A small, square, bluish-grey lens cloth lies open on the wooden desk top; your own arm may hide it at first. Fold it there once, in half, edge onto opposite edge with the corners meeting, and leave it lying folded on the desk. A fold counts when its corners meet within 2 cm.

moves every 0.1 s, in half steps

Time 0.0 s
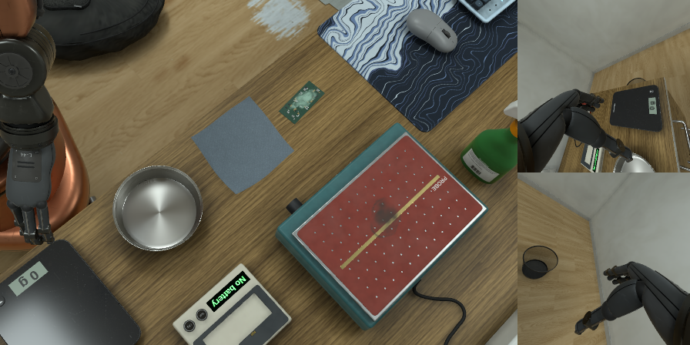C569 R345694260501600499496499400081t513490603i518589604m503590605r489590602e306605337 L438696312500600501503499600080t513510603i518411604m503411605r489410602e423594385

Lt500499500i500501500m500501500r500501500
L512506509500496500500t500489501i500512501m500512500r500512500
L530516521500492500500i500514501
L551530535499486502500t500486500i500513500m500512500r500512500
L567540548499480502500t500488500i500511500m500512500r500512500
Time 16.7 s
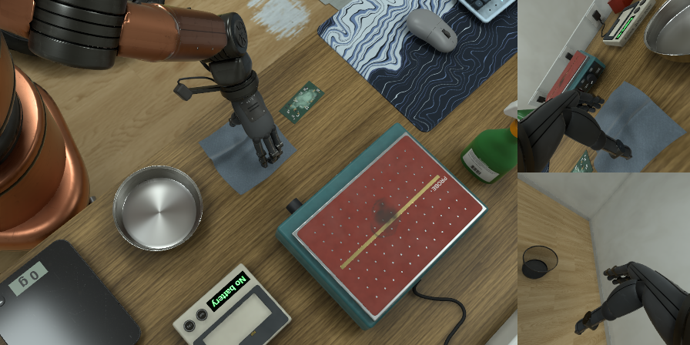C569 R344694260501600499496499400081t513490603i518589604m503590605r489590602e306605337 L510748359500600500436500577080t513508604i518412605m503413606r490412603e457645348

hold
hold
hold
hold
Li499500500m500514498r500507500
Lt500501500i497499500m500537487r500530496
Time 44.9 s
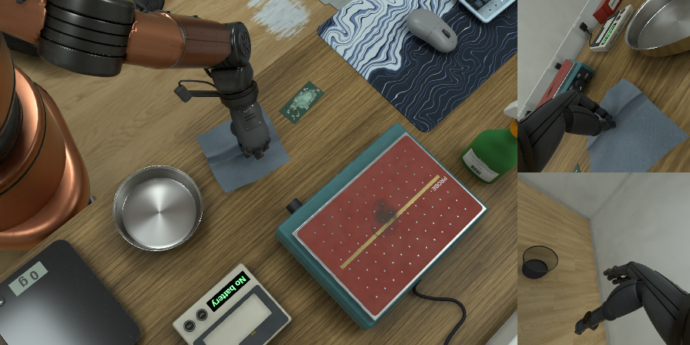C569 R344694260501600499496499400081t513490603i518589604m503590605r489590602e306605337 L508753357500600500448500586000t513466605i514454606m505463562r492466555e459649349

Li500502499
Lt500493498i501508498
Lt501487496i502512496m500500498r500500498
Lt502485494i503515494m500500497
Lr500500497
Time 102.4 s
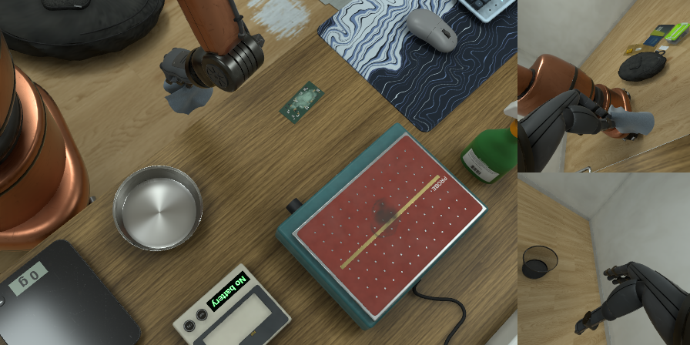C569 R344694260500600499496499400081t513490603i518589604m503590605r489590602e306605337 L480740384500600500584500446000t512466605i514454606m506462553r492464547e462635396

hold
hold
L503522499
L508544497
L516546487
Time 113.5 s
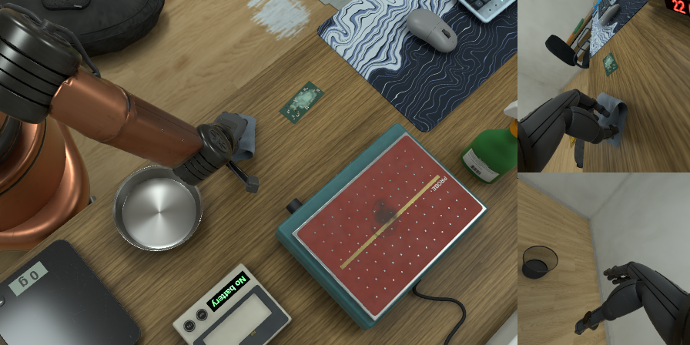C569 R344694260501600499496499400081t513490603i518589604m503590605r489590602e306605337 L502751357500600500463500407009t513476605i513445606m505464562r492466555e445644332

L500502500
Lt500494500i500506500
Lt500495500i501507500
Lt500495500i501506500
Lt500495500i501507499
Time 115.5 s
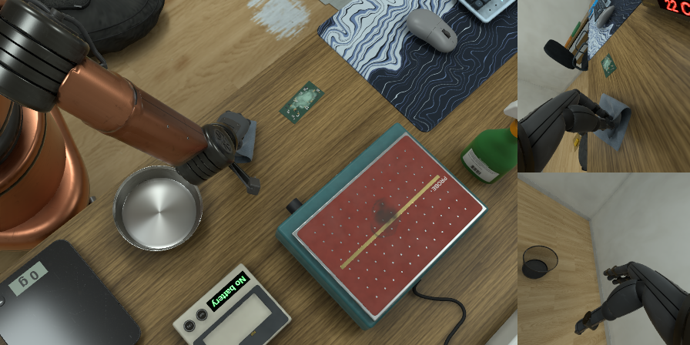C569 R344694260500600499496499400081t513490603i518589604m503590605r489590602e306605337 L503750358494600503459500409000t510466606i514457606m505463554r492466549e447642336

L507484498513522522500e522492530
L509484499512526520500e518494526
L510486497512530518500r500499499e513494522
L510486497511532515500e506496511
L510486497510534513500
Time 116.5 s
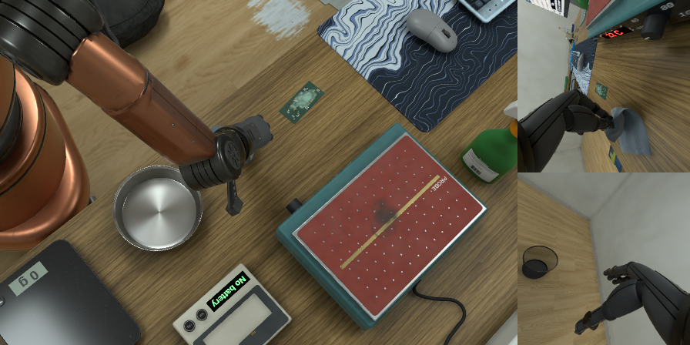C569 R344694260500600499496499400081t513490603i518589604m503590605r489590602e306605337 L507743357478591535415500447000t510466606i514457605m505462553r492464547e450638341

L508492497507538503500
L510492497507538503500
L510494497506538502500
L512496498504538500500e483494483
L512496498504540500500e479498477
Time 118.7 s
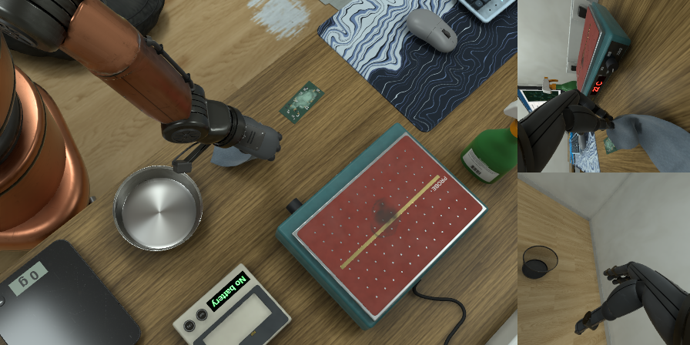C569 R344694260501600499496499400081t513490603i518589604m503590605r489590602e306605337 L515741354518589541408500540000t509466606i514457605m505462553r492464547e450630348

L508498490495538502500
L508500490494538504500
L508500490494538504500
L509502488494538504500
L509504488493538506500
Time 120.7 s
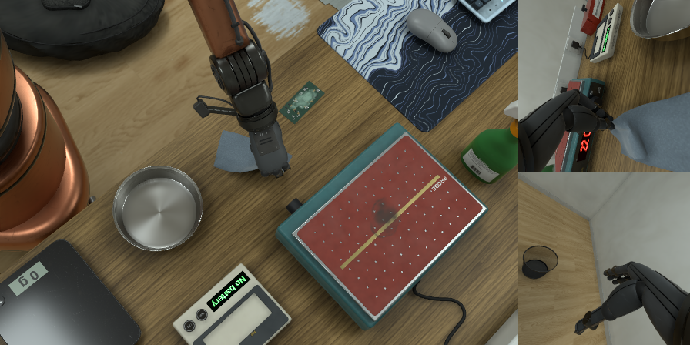C569 R345694260500600499496499400081t513490603i518589604m503590605r489590602e306605337 L520746346525597508471499596000t509466606i514458605m505462553r492464547e464652411

L505500498497514507500e494576547
L499508491497522512500
L497512490499530514500
L497514490499534514500
L496514488499534514500
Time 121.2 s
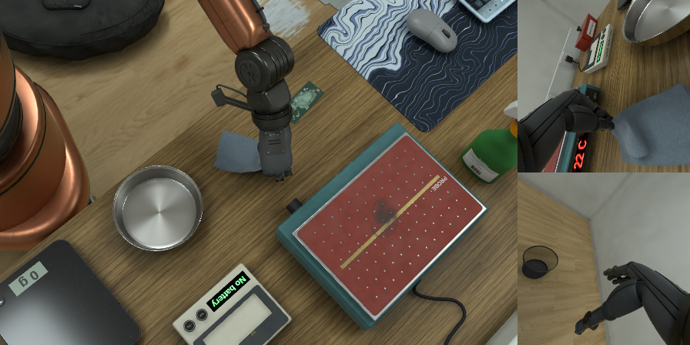C569 R345694260501600499496499400081t513490603i518589604m503590605r489590602e306606337 L520748344515599501493500600000t509466606i514458605m505462553r492464547e463673417

L496514490500530517500
L498512493502528516500
L500510496502524516500
L499506497501518513500
L499502497
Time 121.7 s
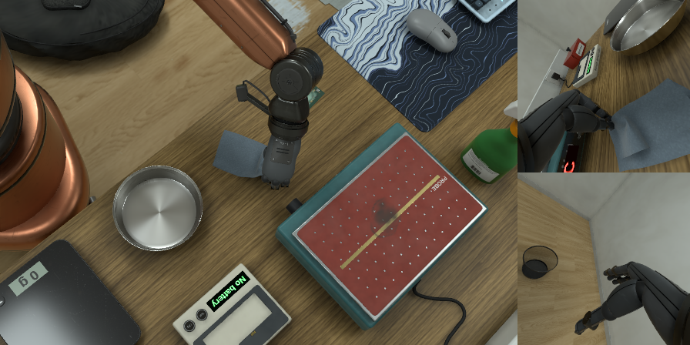C569 R344694260500600499496499400081t513490603i518589604m503590605r489590602e306606337 L519751342501600500516500599000t509466606i514458605m505462553r492464547e466682407

L500500500502502501500
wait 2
L500500500500500500500
Lt505487496i502510496
L500498500t504495499i500502499m500501502r500501502
Lt504508500i499489501m500500505r500501504
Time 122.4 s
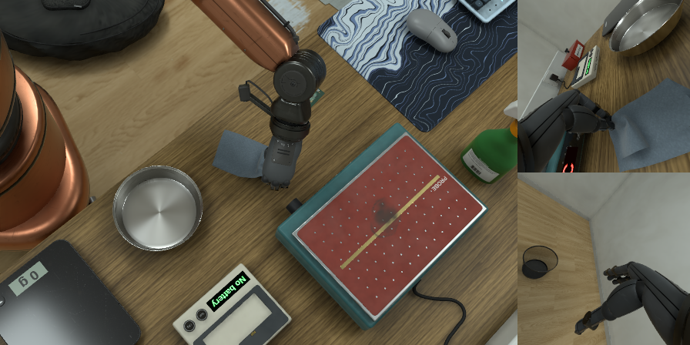C569 R344694260500600499496499400081t513490603i518589604m503590605r489590602e306606337 L519751342500600500518500598000t509467606i515458605m505463553r492464547e466682406

Lt503515499i497481501m500502507r500502508
Lt504516498i498480499m500501507r500502506
Lt501511498i499489499m500500505r500501504
Lt500505499m500500502
Lm500499501
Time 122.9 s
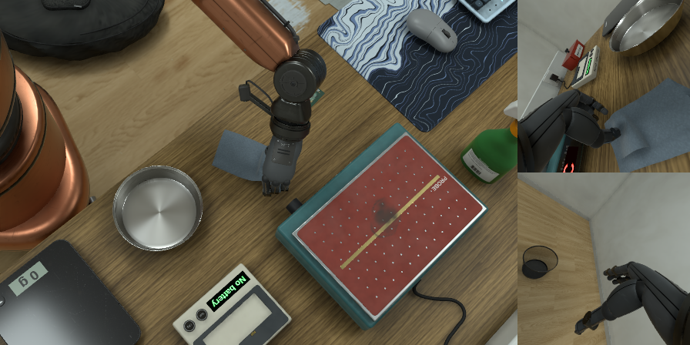C569 R344694260500600499496499400081t513490603i518589604m503590605r489590602e306606337 L519751342500600500518500598018t513482604i513439605m505464561r492466555e466682406

L498498499
L499498497
L499496497500498500500t500499500
L499492497500492500500
L499484497500486500500
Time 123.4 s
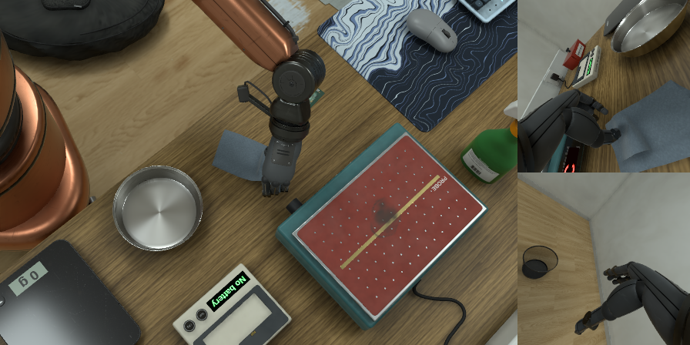C569 R345694260500600499496499400081t513490603i518589604m503590605r489590602e306606337 L518750341500600500515500599018t513482604i513439605m505463562r492466555e466681406

L497476501500478500500
L497470507500470500500
L495464524500466500500e486462552
L490464535498464499500e481454559
L489470543498462499500e476450559
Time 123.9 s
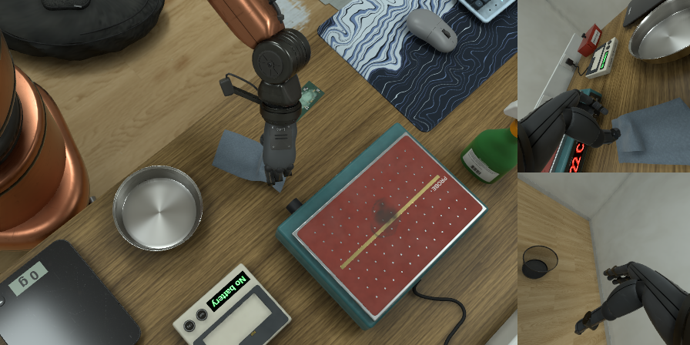C569 R344694260500600499496499400081t513490603i518589604m503590605r489590602e306606337 L518743344500600501492499600018t513482604i513439605m505463562r492466555e463671418

L488480541500460500500e477446547
L493490523499454502500e488424515
L496498505499448502500e500396472
L499500497500444500500
L497502497498448499500
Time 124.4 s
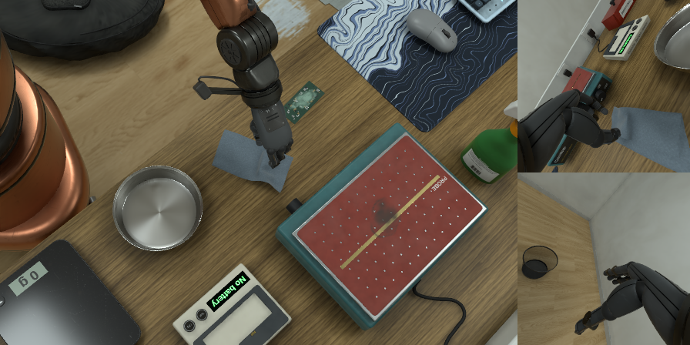C569 R344694260501600499496499400081t513490603i518589604m503590605r489590602e306605337 L516740351500600501451499587018t513482604i513439605m505463562r492466555e461648416

L497500497497454501500
L500498500497456501500
L504496501500456500500e490444384
L505494504501458498500
L500500511500460500500
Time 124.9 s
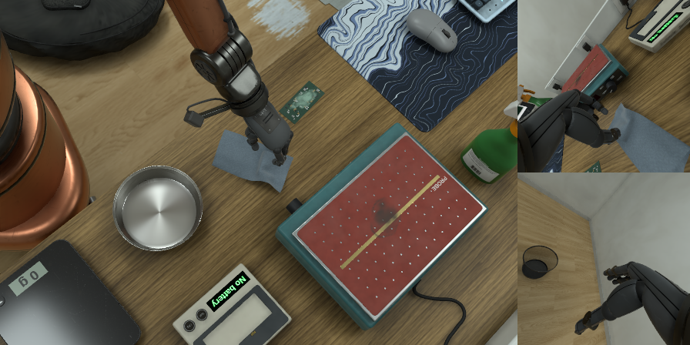C569 R344694260500600499496499400081t513490603i518589604m503590605r489590602e306606337 L516740351500600500417500556018t513482604i513439605m505463562r492466555e460629387

L497502518500460500500
L496504520502468501500
L497502512502484501500
hold
hold
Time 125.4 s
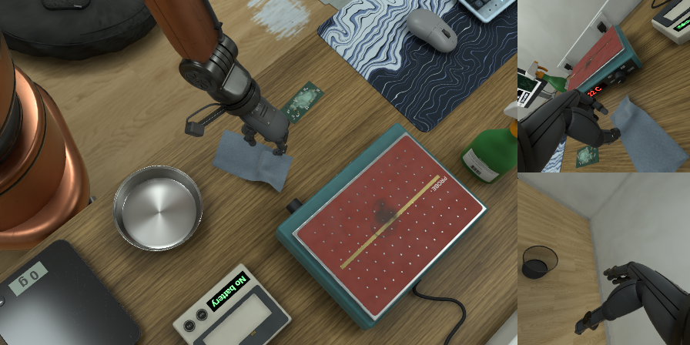C569 R344694260500600499496499400081t513490603i518589604m503590605r489590602e306605337 L515740354500600500407500536018t513482604i513439605m505463562r492466555e458627377

hold
L497504503500502500500t500512500i500488500
L493512506500504500500t500519500i500482500
L493518508500504500500i500484500
L493524508500504500500t500510500
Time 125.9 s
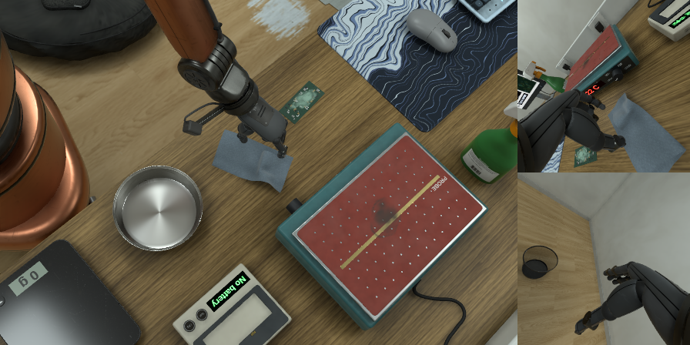C569 R344694260501600499496499400081t513490603i518589604m503590605r489590602e306605337 L514742355500600500408500538041t513497604i513423605m505463562r492466555e459628378

L494526504500506500500
L495526502
L497524501500502500500
L499520502
L499518502
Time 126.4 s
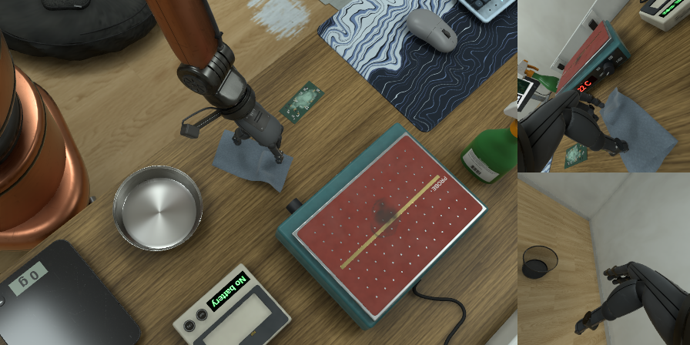C569 R344694260501600499496499400081t513490603i518589604m503590605r489590602e306605337 L513749356500600500409500541046t513501604i513421605m505463562r492466555e462633379

L500514500
L500512500
L500512500
L500510500
L500508500
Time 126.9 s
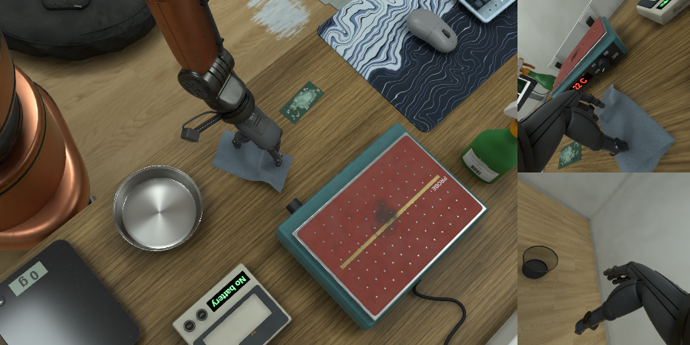C569 R344694260501600499496499400081t513490603i518589604m503590605r489590602e306605337 L513752356500600500409500541046t513501604i513421605m505463562r492466555e463636378

hold
hold
hold
L500502500
L500504500
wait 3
L497504501t500510499i500490499
L495504502t500512498
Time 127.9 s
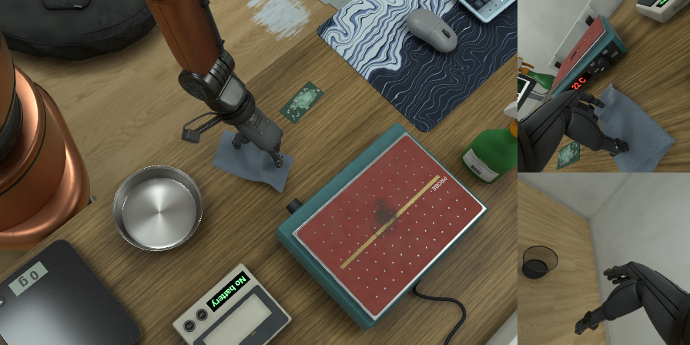C569 R344694260501600499496499400081t513490603i518589604m503590605r489590602e306605337 L513753356499600500409499541047t513501604i513420605m505463562r492466555e463637378

L492504503t500512497
L491504505t500507497
L494502504
L494502504t500501499
L494502504t502498501
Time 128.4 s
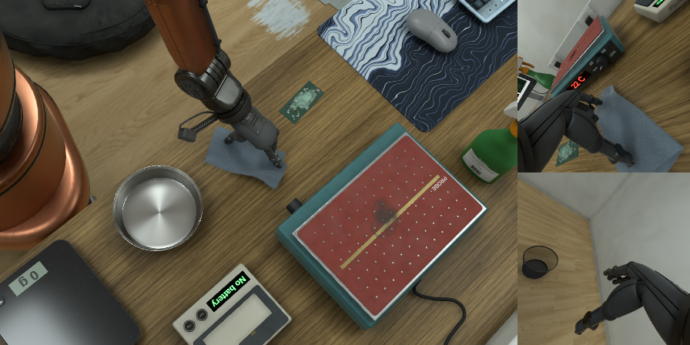C569 R344694260501600499496499400081t513490603i518589604m503590605r489590602e306605337 L512754356500600500409500541065t512515601i513411604m505463562r492466555e463637378

L495502502t502496502
hold
Lt501497502
hold
Lt500496502
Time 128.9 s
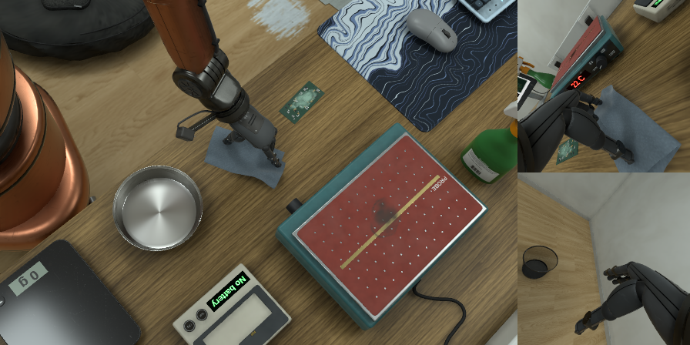C569 R344694260501600499496499400081t513490603i518589604m503590605r489590602e306605337 L511754357500600500409500541063t514513602i513411604m505463562r492466555e463636378

L500502500
L500500500
L500492500t499496501
L500484500t499496501
L500486500t499499501
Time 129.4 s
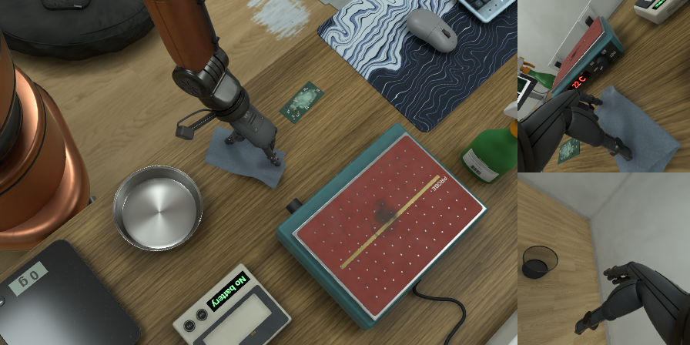C569 R345694260500600499496499400081t513490603i518589604m503590605r489590602e306606337 L511752357499600500409499541058t513509604i513412604m505463562r492466555e462635379

Lt500501500
hold
Lt500502499
L500496500t500494501i500505501
L501488503500492500500i500507502
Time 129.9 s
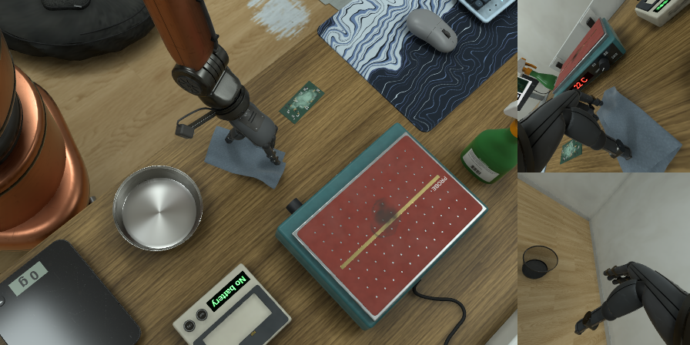C569 R344694260500600499496499400081t513490603i518589604m503590605r489590602e306605337 L511751357500600500409500541054t513507604i513416605m505463562r492466555e462634379

L500480506500484500500t500485503i500515503m500500499r500500499
L499480508501480503500t500494500i500501499m500500501r500500501
L501484509502478505500i500497498m500500501
L500492511502480505500i500493498r500500501
L501498509501482503500t500500499i500495498
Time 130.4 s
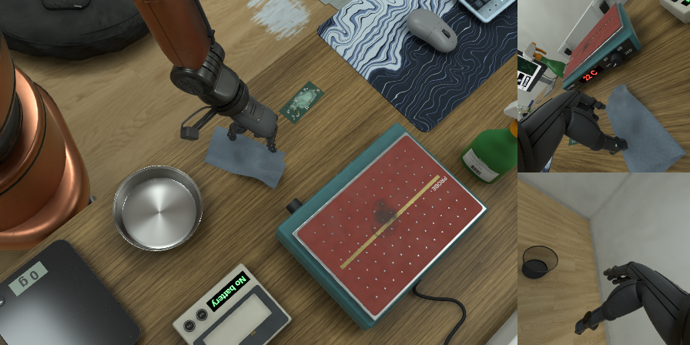C569 R344694260500600499496499400081t513490603i518589604m503590605r489590602e306605337 L511747359497600501403497523043t513499605i513424607m505463563r492466556e459630374

L500500506499488502500i500496498
Lt500499500i500495498
Lt500487500i500505500m500500498r500500498
Lt500501500i500496498m500500499r500500499
Lt500503500i500495498
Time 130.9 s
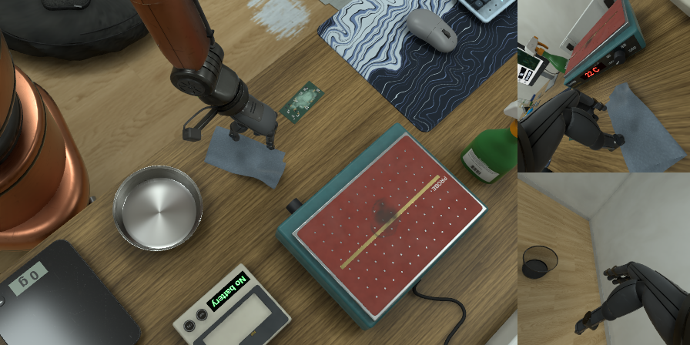C569 R344694260500600499496499400081t513490603i518589604m503590605r489590602e306605337 L511748360496600500402496520036t513494605i513426608m505463562r492466555e459630373

L500500500i500492498m500500501r500500501
L502508501501500498500i500494498
L506518502i500496498
L506524500499500497500i500496498
L504522500t500493501i500498500
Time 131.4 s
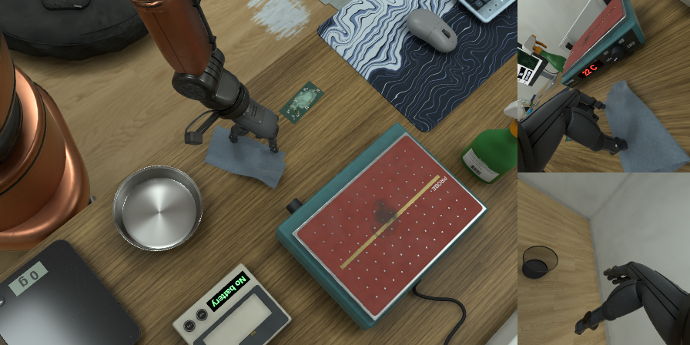C569 R345694260500600499496499400081t513490603i518589604m503590605r489590602e306605337 L512751360498600500402498520043t513499604i513423607m505463562r492466556e461633372

L500518500t500480500i500511501m500500497r500500498
L499516502t501470496i501524500
Lt502472494i502527498r500500497
Lt500517500i500491498m500500502r500500501
L496510500t499522503i499488498r500500502
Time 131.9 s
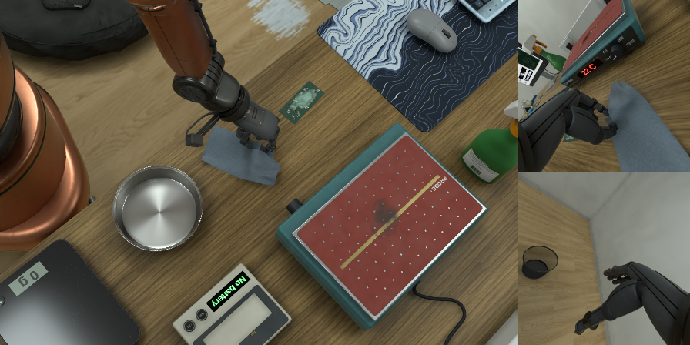C569 R344694260501600499496499400081t513490603i518589604m503590605r489590602e306605337 L512753360499600500402499520017t513481604i513438607m505463561r492466554e462635372

L496510500t499514502i499493498
Lt499512499i499488497
Lt500511499i500488498
Lt500512499i500487498
Lt500510499
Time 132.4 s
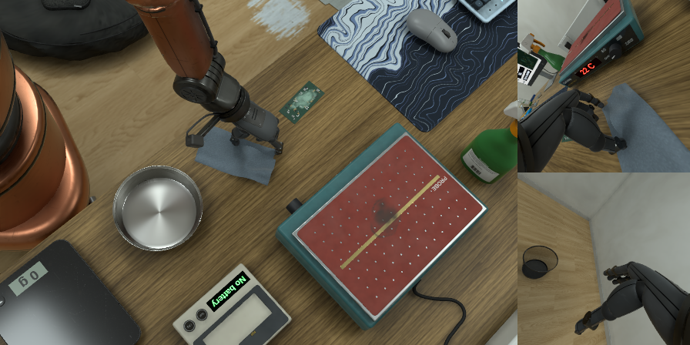C569 R344694260501600499496499400081t513490603i518589604m503590605r489590602e306606337 L512753360498600500402498520045t512499604i512419604m505463562r492466555e462635372

Li500501501
Lt500504500i500504502
Lt500501500
Li500505501
Lt500498501
Lt501497501i501506501
L497500501t501499501i501503501
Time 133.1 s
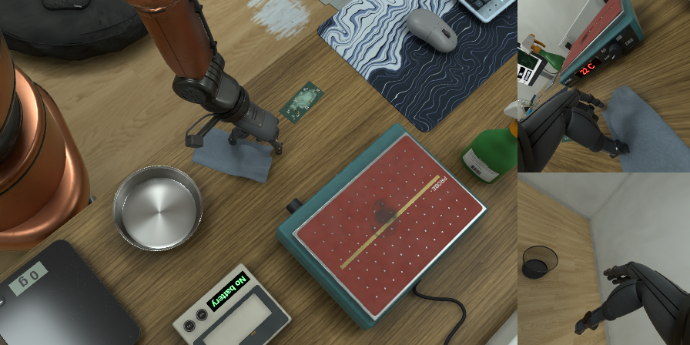C569 R344694260501600499496499400081t513490603i518589604m503590605r489590602e306605337 L512753360498600500402498520049t512503604i512420605m505463562r492466555e462636372

L497488501
L497478501t500499500
L492468503500498500500i500499500
L483470506500496500500
L475476509500492500500t500499500i500498499
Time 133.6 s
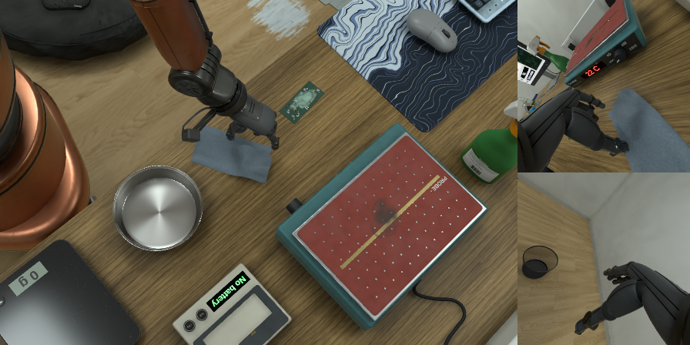C569 R344694260500600499496499400081t513490603i518589604m503590605r489590602e306605337 L511749360498600500402498519046t513502604i513422606m505463562r492466555e459630372

L470486510500492500500
L472494510500494500500
L478500506500496500500
hold
hold
